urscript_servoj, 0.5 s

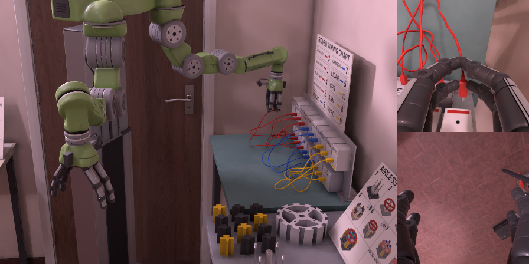R joints 63 6 87 23 111 158 44, 296 -617 297, 0 0 -100, 100 7 0, 126, tips 18 -74 147, 18 74 147, -18 74 147, -18 -74 147. L joints 58 33 42 20 40 -121 -72, 375 673 156, -4 -3 -100, -57 82 -1, 0, tips 18 0 146, 18 -6 147, -18 -11 146, -18 12 145. Torso joints 822. Base. Camera 1062 -1501 918, -41 83 -37, 89 45 1
servoj([1.0993, 0.0987, 1.5263, 0.4071, 1.9366, 2.7642, 0.7662]) # right
rq_move(0) # right
set_thumb([0.018, -0.074, 0.147]) # right
set_index([0.018, 0.074, 0.147]) # right
set_middle([-0.018, 0.074, 0.147]) # right
set_ring([-0.018, -0.074, 0.147]) # right
servoj([1.0111, 0.5744, 0.7329, 0.3491, 0.7066, -2.1063, -1.2606]) # left
rq_move(255) # left
set_thumb([0.018, 0.000, 0.146]) # left
set_index([0.018, -0.006, 0.147]) # left
set_middle([-0.018, -0.011, 0.146]) # left
set_ring([-0.018, 0.012, 0.145]) # left
set_torso([0.822])
set_base([0.000, 0.000, 0.0000])

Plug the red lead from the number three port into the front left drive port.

servoj([1.0995, 0.0969, 1.5279, 0.4080, 1.9364, 2.7640, 0.7660]) # right
servoj([0.9885, 0.7673, 0.5336, 0.2982, 0.6609, -2.0308, -1.3479]) # left
set_thumb([0.018, -0.029, 0.125]) # left
set_index([0.018, 0.036, 0.113]) # left
set_middle([-0.018, 0.029, 0.118]) # left
set_ring([-0.018, -0.027, 0.119]) # left
set_base([0.000, 0.000, 0.0002])
